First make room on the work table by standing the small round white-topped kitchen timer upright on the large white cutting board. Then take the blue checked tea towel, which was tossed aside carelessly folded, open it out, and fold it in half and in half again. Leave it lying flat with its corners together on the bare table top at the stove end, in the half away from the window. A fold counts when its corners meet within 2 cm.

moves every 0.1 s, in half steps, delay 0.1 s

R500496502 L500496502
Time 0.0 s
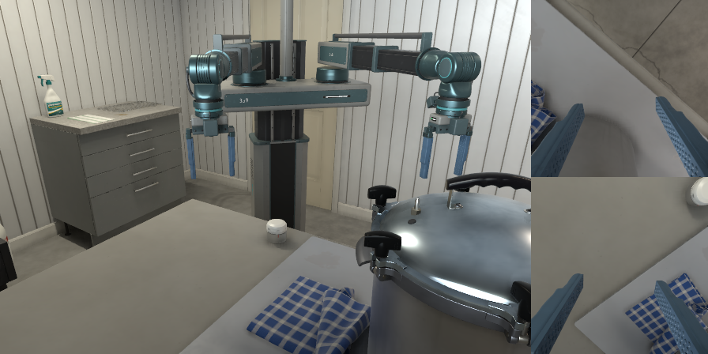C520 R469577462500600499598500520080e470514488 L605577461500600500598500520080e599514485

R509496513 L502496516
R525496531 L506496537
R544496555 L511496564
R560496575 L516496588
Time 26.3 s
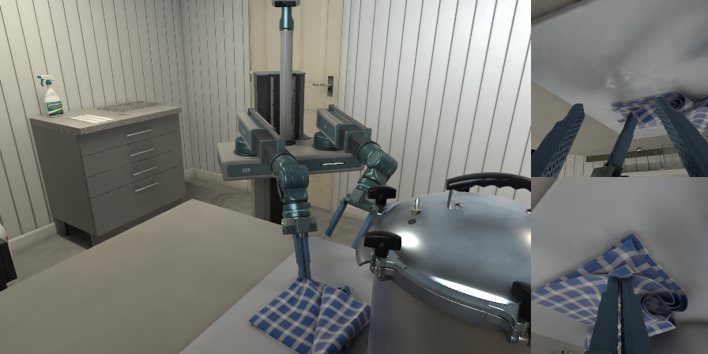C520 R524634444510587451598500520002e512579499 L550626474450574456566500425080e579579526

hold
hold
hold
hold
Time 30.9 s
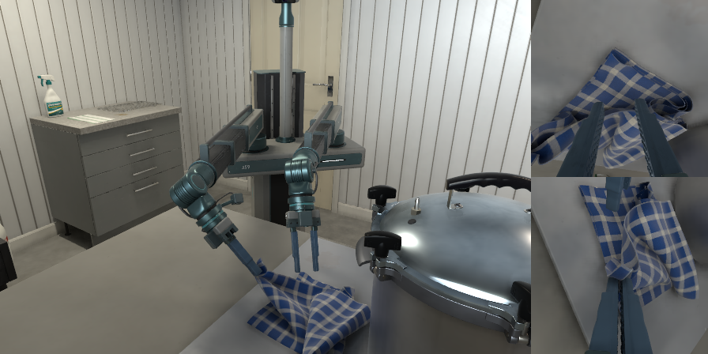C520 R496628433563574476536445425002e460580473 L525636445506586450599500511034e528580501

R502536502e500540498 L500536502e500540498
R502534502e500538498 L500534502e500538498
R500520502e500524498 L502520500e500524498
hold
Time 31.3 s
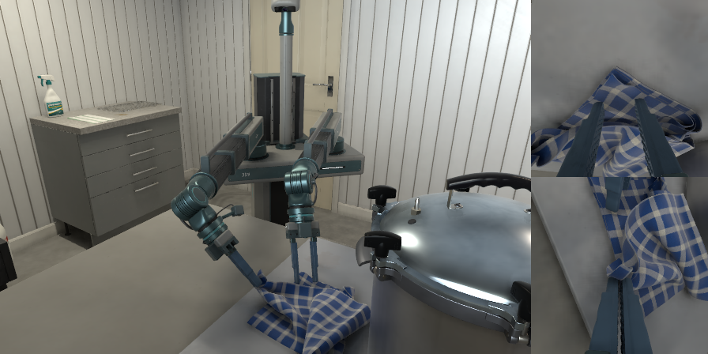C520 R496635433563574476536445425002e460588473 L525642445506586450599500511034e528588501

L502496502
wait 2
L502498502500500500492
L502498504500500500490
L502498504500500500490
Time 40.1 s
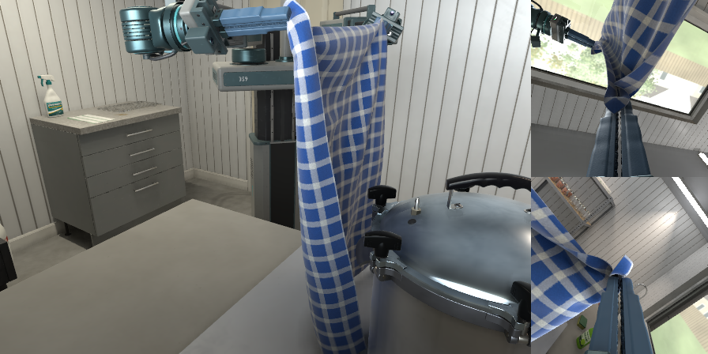C520 R510489384591495459468428438002e456492435 L560488461465495406583546467003e579492545

R502448502e500458498 L500450504e498458498
R500450504e500458498 L500452502e498458498
R500456504e498458498 L502456502e500458498
R500462502e498462498 L502464504e500462500
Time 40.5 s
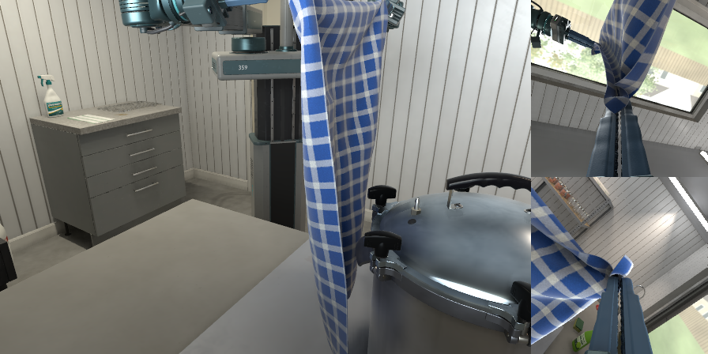C520 R510480384591496459469428438002e456482435 L560479461465496406583546467003e579482545

R502470502e500472496 L502472504e500472500
R502480502e500484498 L502480502e500484498
R502486502e500490498 L502486502e500490498
hold
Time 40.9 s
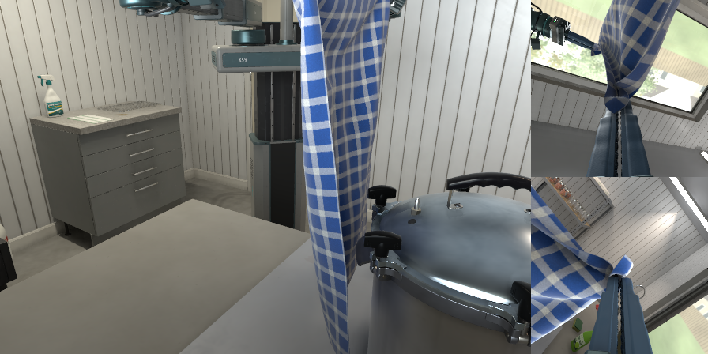C520 R510476384591497459469428438002e456478435 L560476461465496406583546467003e579478545

R500494504
hold
hold
hold
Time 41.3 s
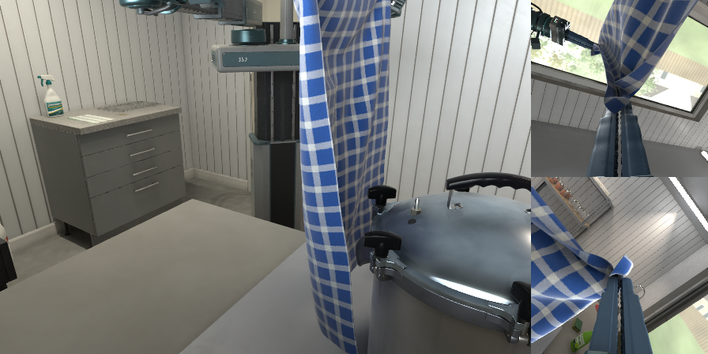C520 R510476384591497459469428438002e456478435 L560476461465496406583546467003e579478545

hold
hold
hold
hold
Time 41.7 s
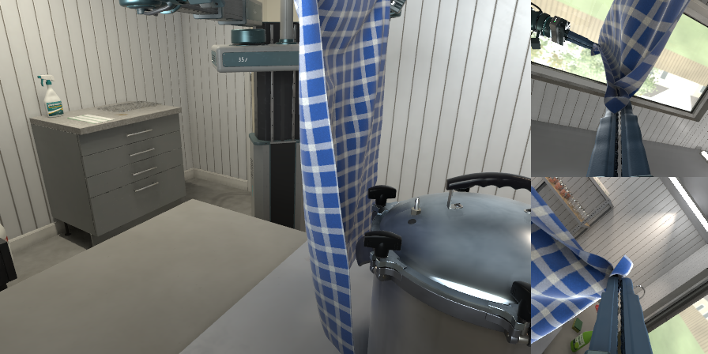C520 R510476384591497459469428438002e456478435 L560476461465496406583546467003e579478545

hold
hold
hold
hold
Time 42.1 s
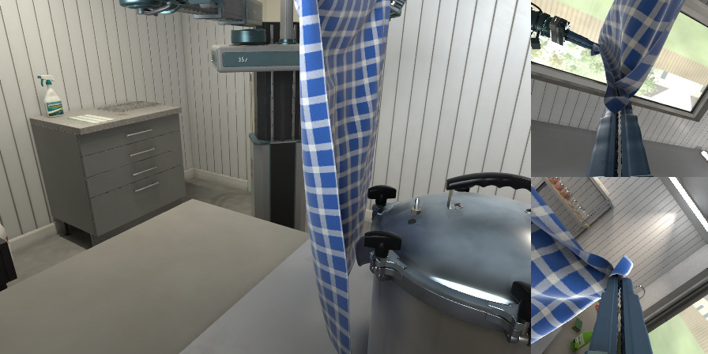C520 R510476384591497459469428438002e456478435 L560476461465496406583546467003e579478545

hold
hold
hold
hold
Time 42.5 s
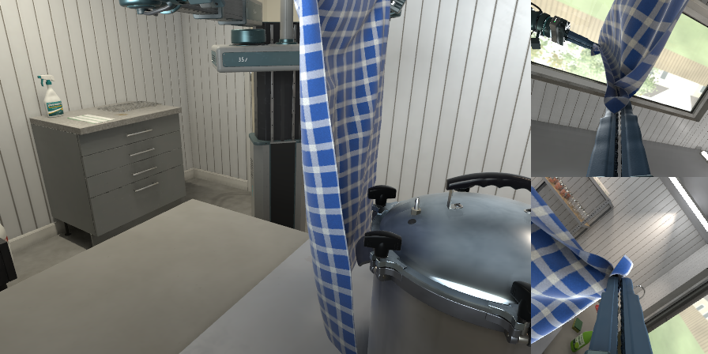C520 R510476384591497459469428438002e456478435 L560476461465496406583546467003e579478545

hold
hold
hold
hold
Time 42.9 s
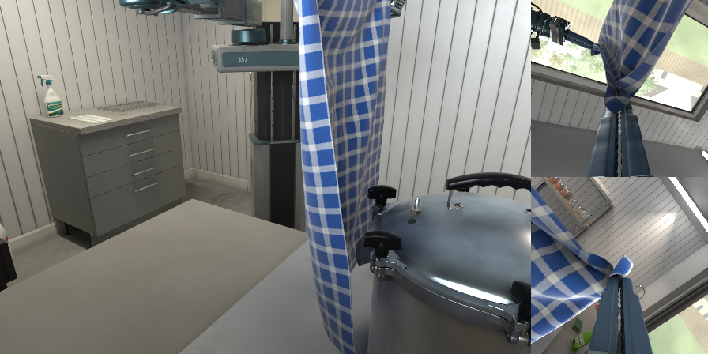C520 R510476384591497459469428438002e456478435 L560476461465496406583546467003e579478545

hold
R489506511497500508500 L489508511504498496500
R476520519492500515500 L474522521511496493500
R461532530489500523500 L458534532515498492500
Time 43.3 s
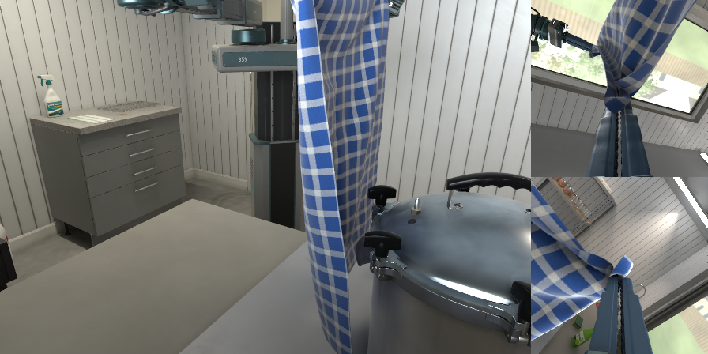C520 R507479386591501459473425440002e453478437 L557479463466501406584545470003e576478547

R450544537487498531500 L450544537521500492500
R444550538484498534500 L446550538525502495500
R446550538484496534500 L446550538526504497500
R446550538486496535500 L446550538526508499500
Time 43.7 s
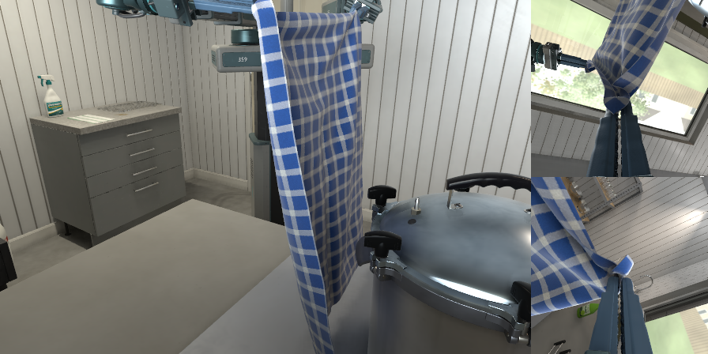C520 R494491394589521459497414450002e444478444 L544491471465520409586546477003e567478554

R446550538488494535500 L445552540528508499500
R445550540488492535500 L446554538528506497500
R447552541488490535500 L446552538527504493500
R447552541490490535500 L446552538525502491500
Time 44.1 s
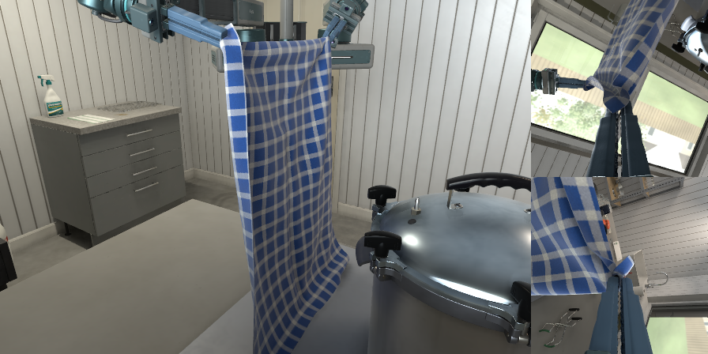C520 R483502402584537461520412458002e436478451 L533502478462537415586547483003e559478557

R448550539490490535500 L446552536525500489500
R449548539490488535500 L448550535525498489500
R449548539492486535500 L450548535525498489500
R454546537494486534500 L452548535525500489500
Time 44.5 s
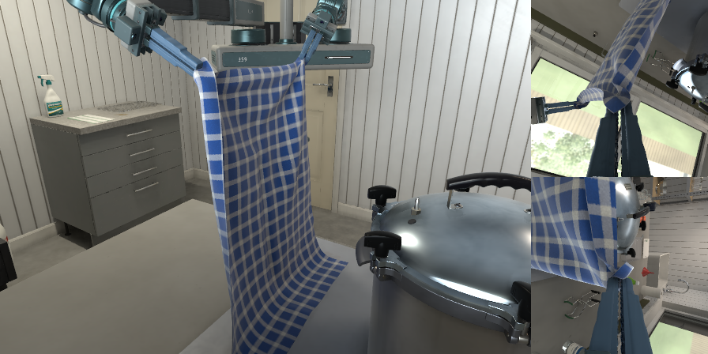C520 R471513410575556465546417467002e431478456 L521513486467556424590542492003e547478558

R456546535496486534500 L452548533527502489500
R456546533498486534500 L452548533529502489500
R456544533498484534500 L454546531529500489500
R456542535498482536500 L454542531527500489500
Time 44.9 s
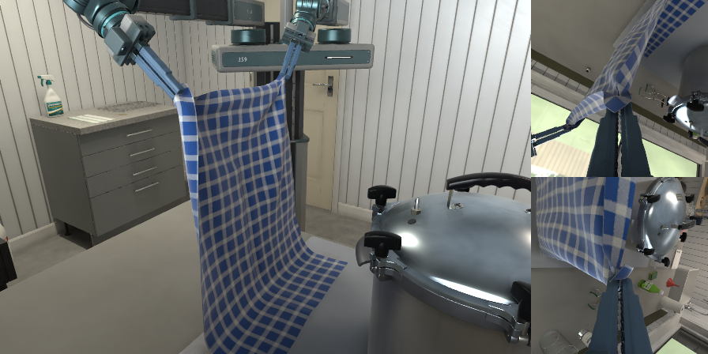C520 R461524417562573472569432476002e429478459 L510524492473573437594535500003e536478556

R456536533500484534500 L456536531527500489500
R465526528501486526500 L465528526521500488500
R476518519500490518500 L476518519515500492500
R489508511499496510500 L489510513
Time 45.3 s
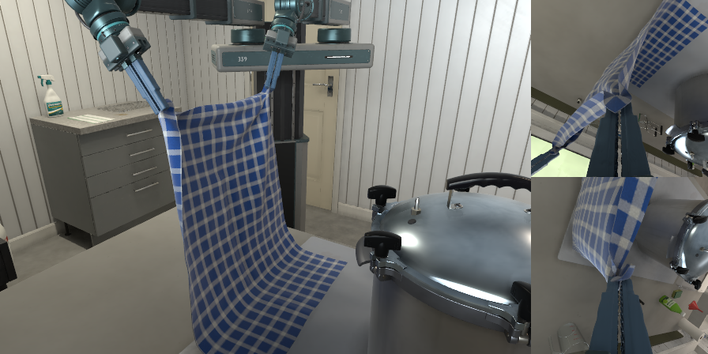C520 R452531422549584478583447484002e429478461 L502531497479584450596527505003e525478552

R499500506
R504496504500500502500
L502498502500502500500
hold
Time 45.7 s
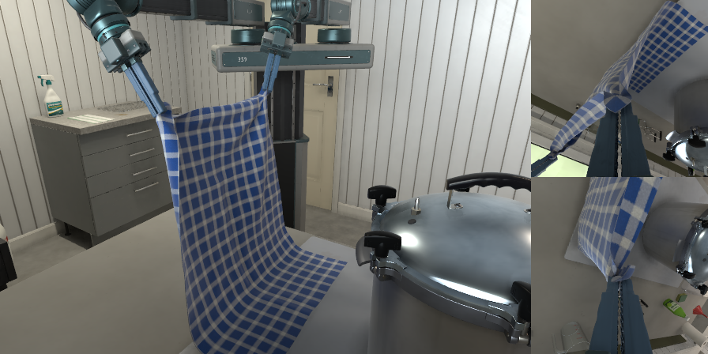C520 R452532423548585478584448484002e430478461 L501531498479585451596526505003e525478552

hold
hold
hold
L504496504
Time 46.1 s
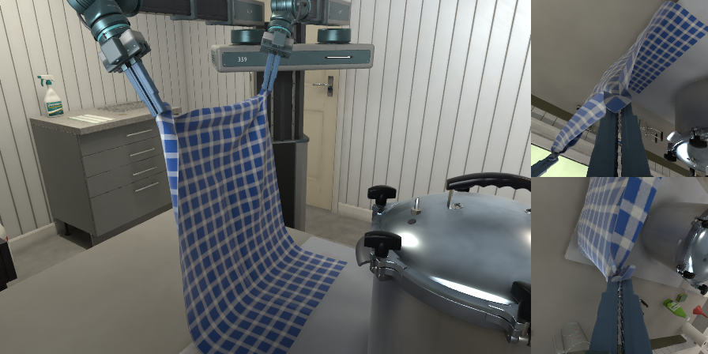C520 R452532423548585478584448484002e430478461 L501531498479585451596526505003e525478552

R504494502
L504496502
hold
hold
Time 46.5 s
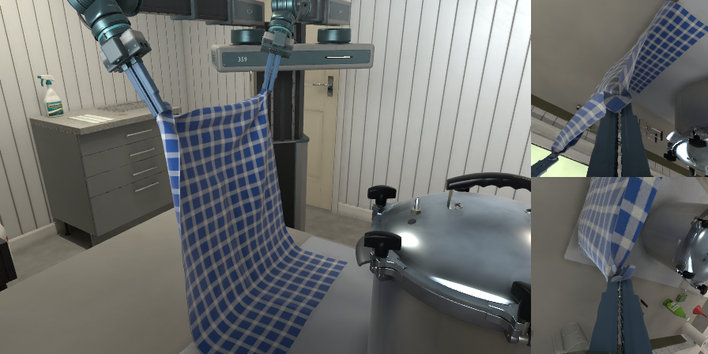C520 R452531423548585478584448484002e430478461 L502531498479585451596526505003e525478552

hold
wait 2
R502500502 L502502504
R502508502e498514498 L502510504e500514500
R502518502e498524500 L502520502e500524498
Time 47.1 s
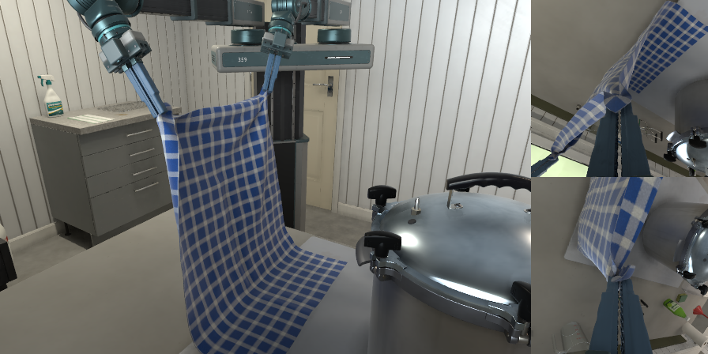C520 R452533423548585478584448484002e430479461 L502532498479585451596526505003e525479552

R502528504e498534500 L502530502e500534498
R502538504e500538498 L502540502e498538496
R502546502e504542496 L502548502e499542494
R502550502e507542495 L502552502e497542492
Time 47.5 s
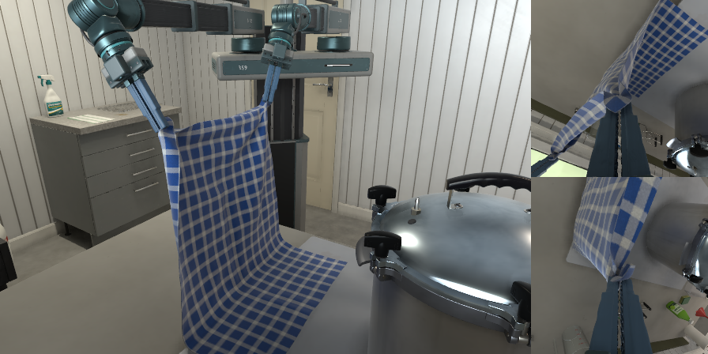C520 R452543423547586478585449484002e430488461 L501543498480585452596526505003e525488551

R502550502e504544496 L504552504e499544494
R502548502e502542498 L504550504e498542496
R502546502e500542498 L502548504e498542498
R502544502e500542500 L502548502e498542498
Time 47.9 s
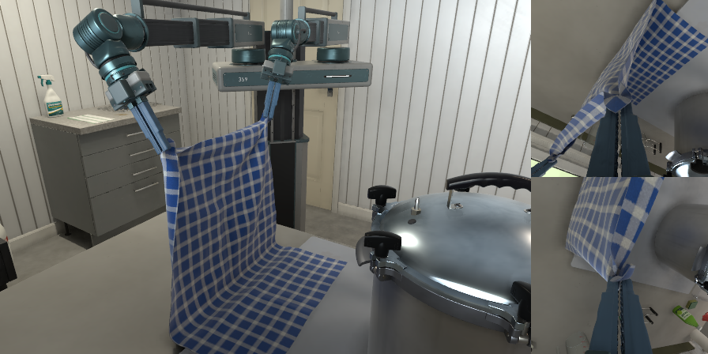C520 R452552423546586478585450484002e430498461 L502552498480586453597525505003e525498551

R502548502e500542498 L502550502e498542496
R502548504e502542498 L502550502e498542496
R504546502e500542498 L502548502e498542498
R502544502e500542498 L502546504e500542500
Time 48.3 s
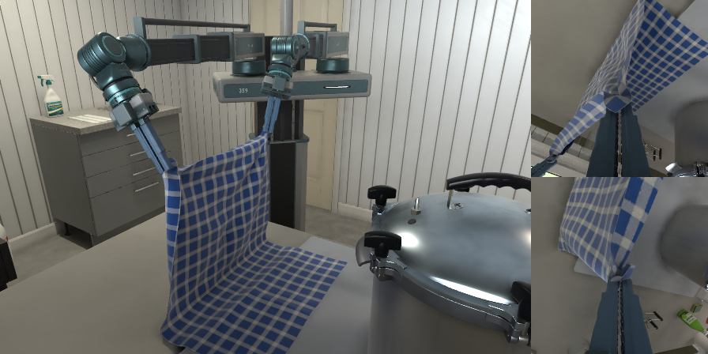C520 R453562423546586478585450484002e431508461 L502562498480586453597525505003e525508551

R502546502e500542498 L502548504e498542498
R502546504e500544500 L502548502e498544498
R502546502e500542498 L502548502e498542498
R502548502e500542498 L502550502e498542496
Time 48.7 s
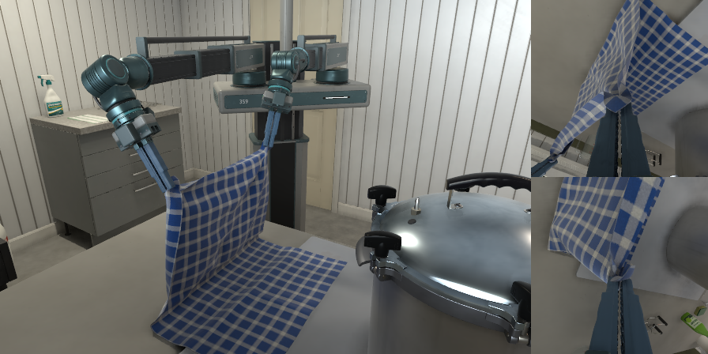C520 R453572423547586478585450484002e431518461 L502572498480586453597526505003e525518551

R502546502e500542498 L502548502e498542496
R502546502e500542498 L502548502e500542498
R500544502e498542500 L502546502e500542500
R500538502e496542502 L502540502e502542504
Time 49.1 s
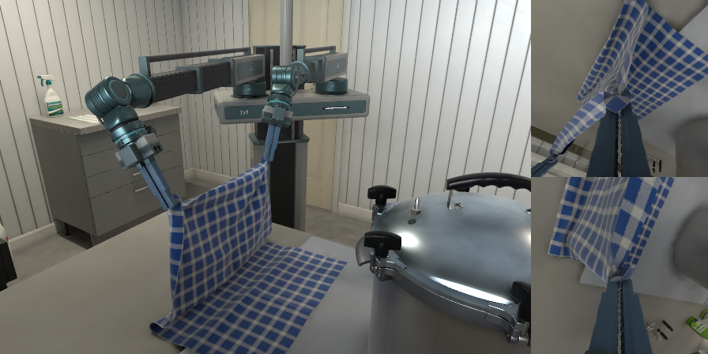C520 R452583423547586478585449484002e430528461 L502583498480585452597526505003e525528551

R502528502e494536501 L502530504e503536506
R502514504e496522502 L502516504e502522502
R502502504e498508500 L502504502e500508500
hold
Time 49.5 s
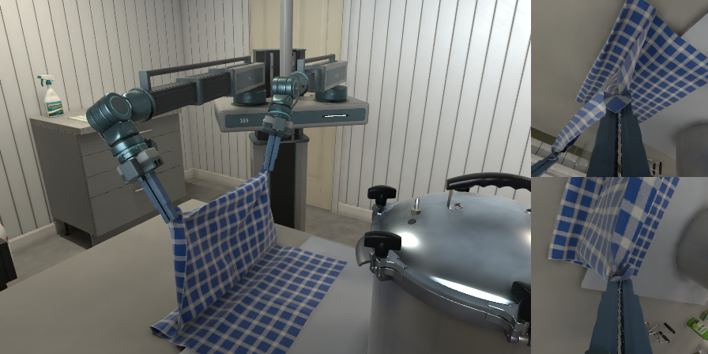C520 R453587423548585478584448484002e430533461 L502586498479585451596526505003e525533552

hold
hold
hold
R487494513496494502500 L487496513
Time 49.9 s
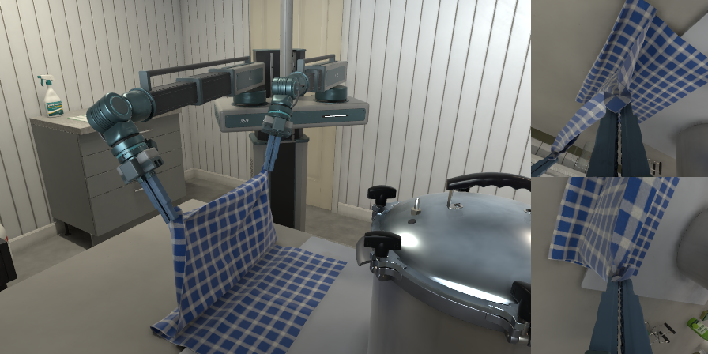C520 R453587423548585478584448484002e430533461 L502586498479585451596526505003e525533552

R467494525492486503500 L467496525500500502500
R446494538487478505500 L446496536502500502500
R434496547485472508500 L431498545502500502500
R428496552483470508500 L426496550502500502500
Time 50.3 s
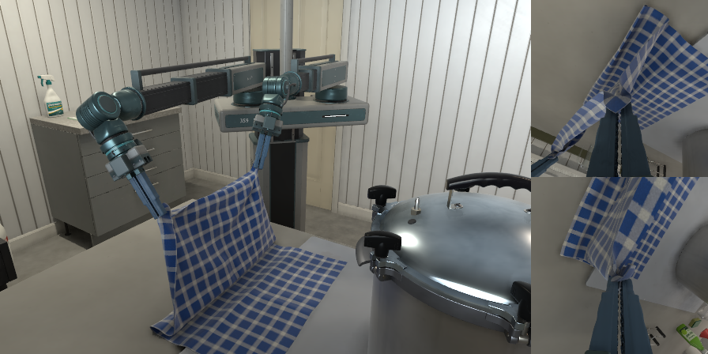C520 R439586432548585478587452506002e420533468 L488586506478585452596528505003e516533557

R428496552483468508500 L426496550502502504500
R428496552483468508500 L426498550503502506500
R428496550483470508500 L426498548505502509500
R430496551483470508500 L426498548503502508500
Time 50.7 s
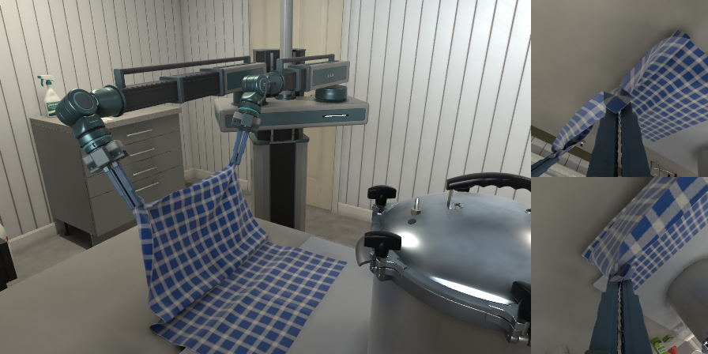C520 R423586443548585478586460532002e406533478 L471586517474585454595532505003e505533564

R432496551483472508500 L428496548503504508500
R443496542487478507500 L443496540503504506500
R461496530491484505500 L461498528504502504500
R482496514494490503500 L482498514
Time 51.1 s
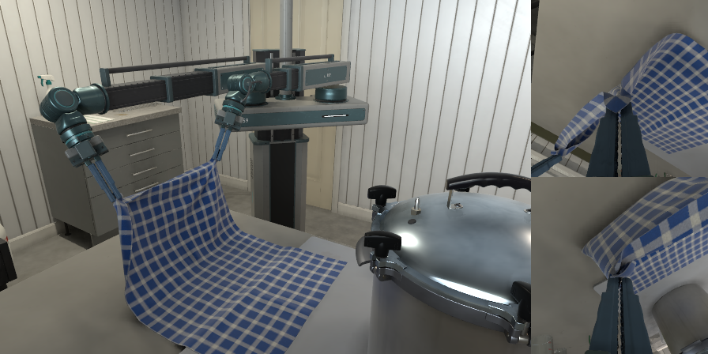C520 R412586450548585478581466548002e395533486 L460586524470585456594535504003e497533570

L495496506
R502496502 L502496502
hold
hold
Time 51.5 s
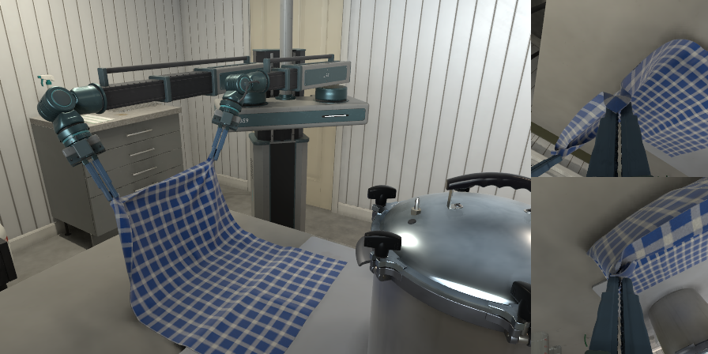C520 R411586451548585477580467550002e394533487 L459586524470585457593535504003e496533570

hold
hold
R500496500
hold
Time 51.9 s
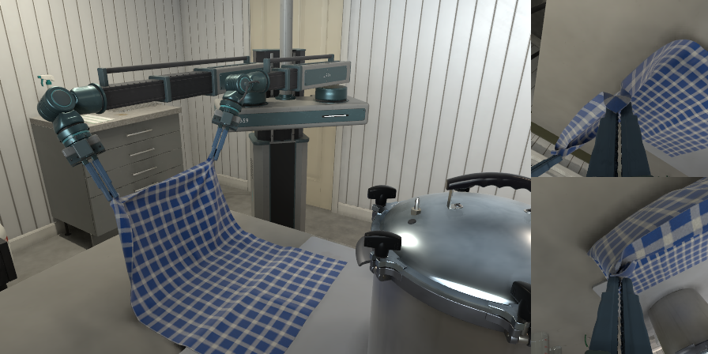C520 R411586450548585477581467549002e394533486 L460586524470585457593535504003e496533570

hold
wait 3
R502500502 L502502502
R502510502e500514500 L502510502e500514498
R502520502e500524500 L502520502e500524498
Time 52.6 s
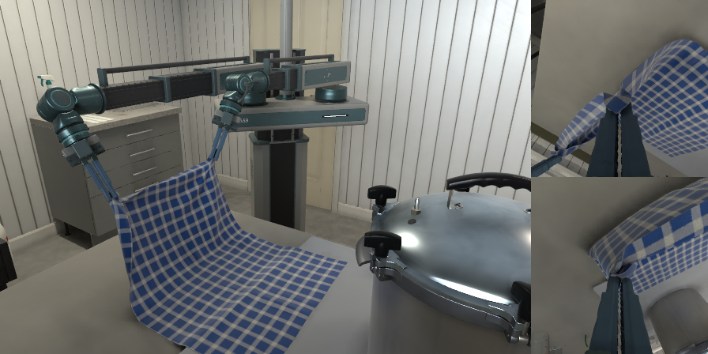C520 R411588450548585477581467549002e394534486 L460588524470585457593535504003e496534570

R502530502e500534500 L502530502e500534498
R502540502e502540498 L502540502e498540496
R502548502e504544496 L502548502e497544494
R502552502e506542497 L500552502e495542491
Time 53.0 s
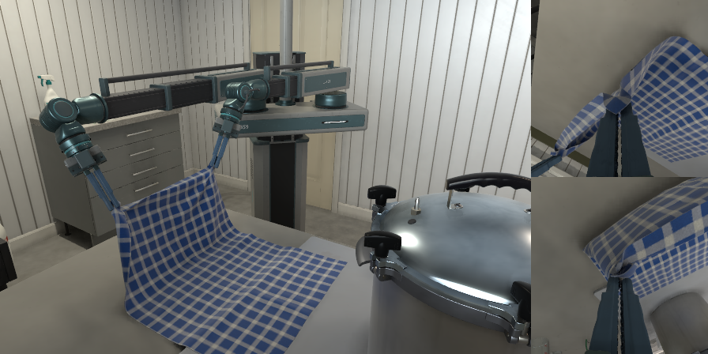C520 R411595450548585478581468549002e395543486 L460595524470585457594535504003e496543569

R502550502e504542496 L500552502e495542493
R502550502e502542498 L502550502e498542496
R502548502e500542498 L502548502e500542498
R502546502e500542498 L502548502e500542500
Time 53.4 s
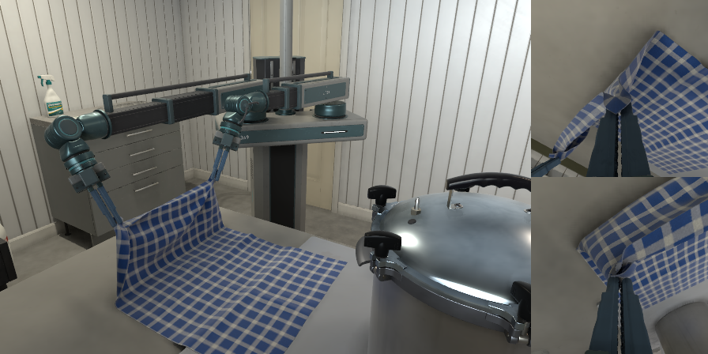C520 R411606450546586478581469549002e395553486 L460606524471586458594534504003e495553569

R502546502e498542498 L502546502e500542500
R500546502e500542498 L502546502e500542500
R500548502e500542498 L502550502e498542498
R502548500e502542498 L502548502e498542498
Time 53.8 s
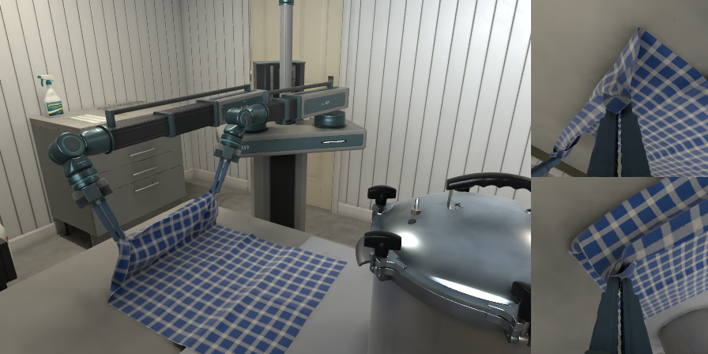C520 R411617450547586478581468549002e395563486 L460617524471586458594534504003e496563569

R502546500e500542498 L502546502e500542500
R502546502e500542500 L502546502e498542498
R502546502e500542500 L500548502e498542498
R502548502e502542498 L500550502e498542498
